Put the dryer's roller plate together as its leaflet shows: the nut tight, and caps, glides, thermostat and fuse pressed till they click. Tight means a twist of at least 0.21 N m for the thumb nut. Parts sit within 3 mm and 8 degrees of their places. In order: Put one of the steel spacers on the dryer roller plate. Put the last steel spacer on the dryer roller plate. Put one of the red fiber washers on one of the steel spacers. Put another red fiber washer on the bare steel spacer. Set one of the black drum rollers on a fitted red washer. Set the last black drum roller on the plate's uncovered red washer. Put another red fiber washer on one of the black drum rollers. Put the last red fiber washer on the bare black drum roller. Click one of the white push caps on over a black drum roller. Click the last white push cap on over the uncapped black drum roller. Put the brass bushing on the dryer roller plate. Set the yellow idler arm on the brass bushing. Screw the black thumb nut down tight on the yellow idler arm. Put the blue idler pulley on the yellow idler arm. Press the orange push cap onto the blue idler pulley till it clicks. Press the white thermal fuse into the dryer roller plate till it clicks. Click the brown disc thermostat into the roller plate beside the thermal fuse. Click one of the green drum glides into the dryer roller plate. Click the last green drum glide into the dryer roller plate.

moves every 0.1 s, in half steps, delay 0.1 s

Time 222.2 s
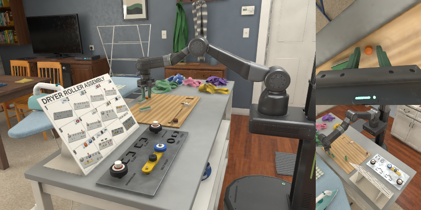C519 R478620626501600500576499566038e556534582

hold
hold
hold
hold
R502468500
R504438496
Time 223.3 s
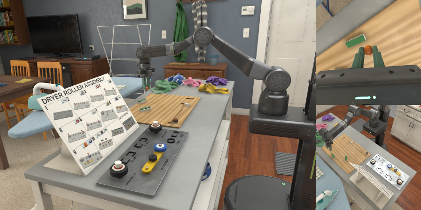C519 R480600612500600500575500566019e561521576

R514494370
R516498370
R518498372
R517496374
R515496374
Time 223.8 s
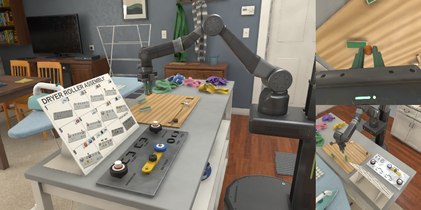C519 R484599577500600501576499566019e567507557

R514498372
R516498372
R517498374
R517498374
R517498374
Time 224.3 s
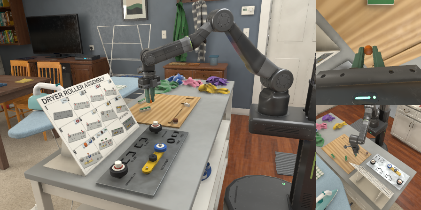C519 R488599541500600501576499565019e572502540

R518498372498498502500
R518498372
R521498374
R519500374
R516498372
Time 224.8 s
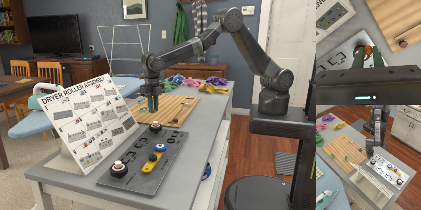C519 R492599505500600500575500566019e576503523

R516496372
R517496374
R517496374
R517500376
R516506384
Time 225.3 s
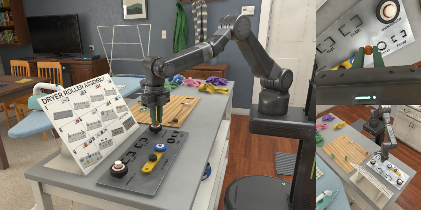C519 R496599470500600500575500566019e578510505

R515512400
R512526435
R505536469
R501526492
hold
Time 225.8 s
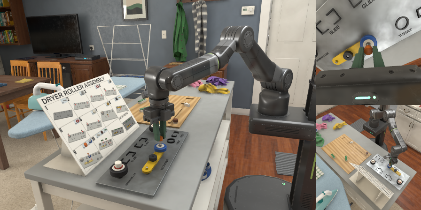C519 R499606450500600500575500566019e578520493

hold
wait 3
R502498504
hold
hold
hold
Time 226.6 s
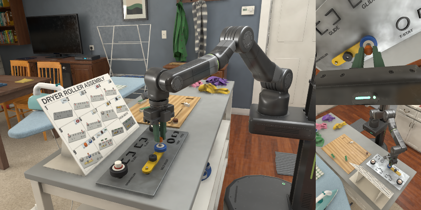C519 R499606451500600500575500566019e577520493

R502500502
R502506502
R502508502
R502508502
R502508502
R502508500
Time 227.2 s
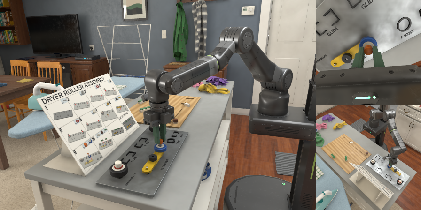C519 R499608451500600500575500566019e577521493

R502508500
R502510502
R502508502
R502508502
R502512502
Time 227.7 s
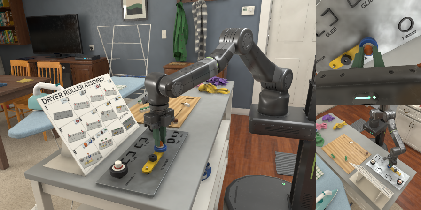C519 R499610451500600500575500566019e577522492

hold
hold
R502506502
R502502504500500500514
R502500504
hold
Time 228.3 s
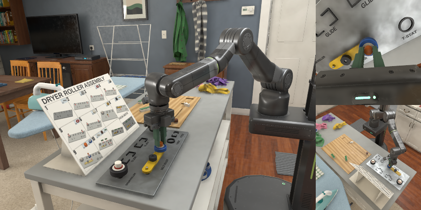C519 R499611451500600500575500566019e577522492

hold
hold
hold
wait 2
R505466510
R508436523
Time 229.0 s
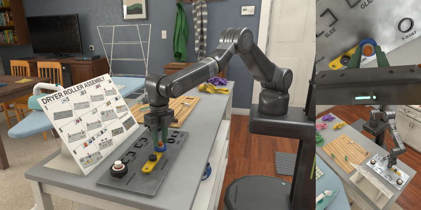C519 R499611451500600500575500566033e577522492

R519438558500502500500
R531462594500504500500
R536480613500504500500
R537492617502504500500
R537498617502504498500
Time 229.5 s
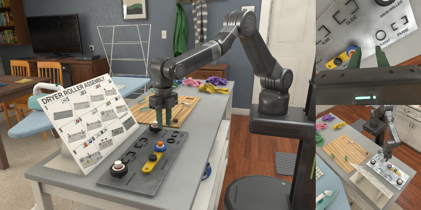C519 R504599470499600500576501565033e583504504

R539498619500504498500
R541498619500504500500
R541498619
R539498619502504500500
R539498619
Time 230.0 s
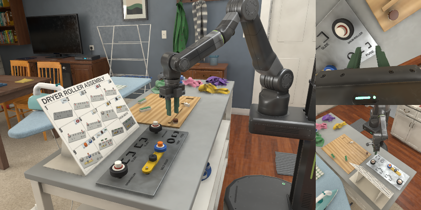C519 R515599502500600499578501562033e590490522

R539498619502504500500
R537498619
R537496621500504500500
R539496621
R539498619502504500500
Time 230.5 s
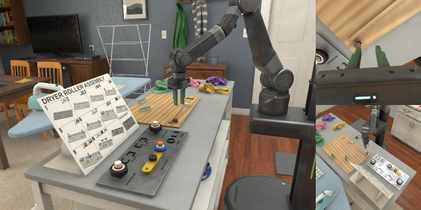C519 R525599536500600500581500559033e597483537

R539500619502504500500
R537500619
R539502619500504500500
R538510613
R531522602502504500500
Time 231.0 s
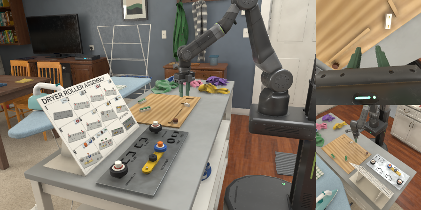C519 R535600569500600499583501556033e602479551

R520542566
R509554531
R501538508
hold
hold
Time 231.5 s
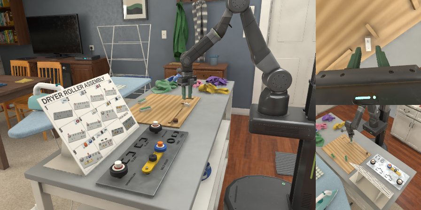C519 R539610584500600500584500555033e596482559

R502498500
hold
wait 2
R502500498
hold
hold
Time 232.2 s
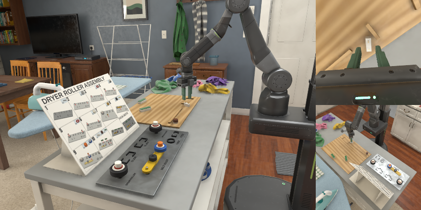C519 R539610584500600500584500555033e596483559

hold
R502520500500502500500
R502540502500506500500
R502540502
R502526502
R502512500
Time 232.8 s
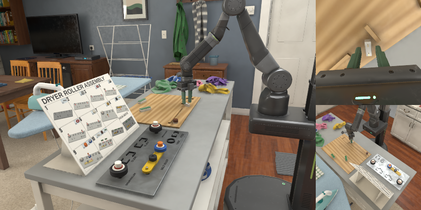C519 R539617584500600500585500553033e592486560

hold
hold
R502498500500500500467
hold
hold
hold
